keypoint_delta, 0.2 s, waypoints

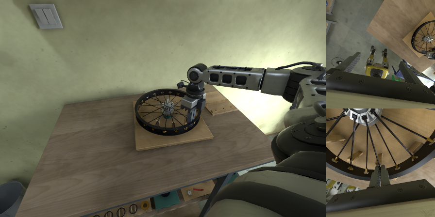R 120 431 454, -2 99 -10, 67 9 74, 4. L -265 0 163, 0 100 0, 77 0 63, 110. Base. Head -39 39. Camera 509, 0 63 78, 100 0 0

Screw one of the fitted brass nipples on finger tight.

R531514535447468439437481430 L500500500 B500500500 E501500
